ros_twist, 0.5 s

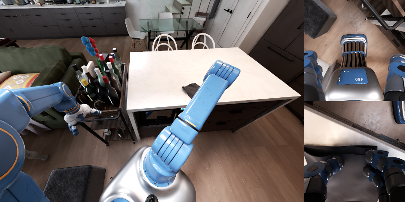R 53 -740 32, -2 -3 -100, 42 91 -3, 32, tips 0 -28 115, 15 26 117, -15 26 117. L 447 -26 195, 0 0 -100, 0 -100 0, 115, tips 0 72 116, 15 -71 117, -15 -71 117. Camera 28 -58 684, 39 -47 -79, -77 -64 0

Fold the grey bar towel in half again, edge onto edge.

right_twist: {linear: {x: 0.000, y: 0.000, z: -0.005}, angular: {x: 0.00, y: 0.00, z: 0.00}}
right_gripper: {position: 0.032}
right_thumb: {thumb_x: 0.000, thumb_y: 0.000, thumb_z: 0.000}
right_index: {index_x: 0.000, index_y: 0.000, index_z: 0.000}
right_middle: {middle_x: 0.000, middle_y: 0.000, middle_z: 0.000}
left_twist: {linear: {x: 0.000, y: 0.000, z: 0.000}, angular: {x: 0.00, y: 0.00, z: 0.00}}
left_gripper: {position: 0.115}
left_thumb: {thumb_x: 0.000, thumb_y: 0.000, thumb_z: 0.000}
left_index: {index_x: 0.000, index_y: 0.000, index_z: 0.000}
left_middle: {middle_x: 0.000, middle_y: 0.000, middle_z: 0.000}
